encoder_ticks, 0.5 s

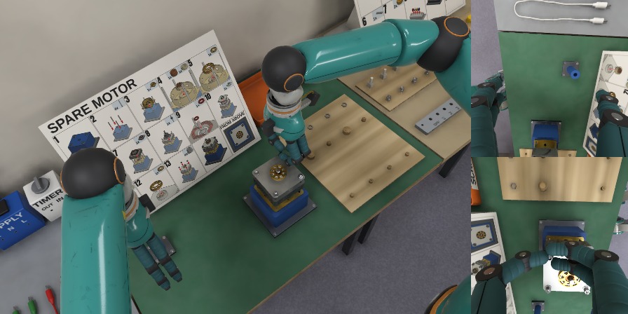R joints 126 53 -72 88 103 -99 -106, 544 -94 131, 1 0 -100, -99 17 -1, 0, tips 0 -10 130, 12 4 129, -12 9 132. L joints 132 64 -82 73 -73 101 25, 596 225 173, 0 0 -100, 97 -25 0, 126, tips 0 76 146, 12 -74 147, -12 -74 147. Torso joints 357. Base. Camera 277 262 778, 44 -36 -82, -75 -65 -11
3476,2655,1228,3045,3214,922,837,0,0,-10,130,12,4,129,-12,9,132,3547,2775,1117,2884,1214,3197,2335,126,0,76,146,12,-74,147,-12,-74,147,357,0,0,2048

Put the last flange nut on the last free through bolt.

3430,2654,1291,3006,3230,912,387,8,0,-14,130,12,9,129,-12,13,132,3547,2775,1117,2885,1214,3197,2335,126,0,76,146,12,-74,147,-12,-74,147,356,0,0,2048
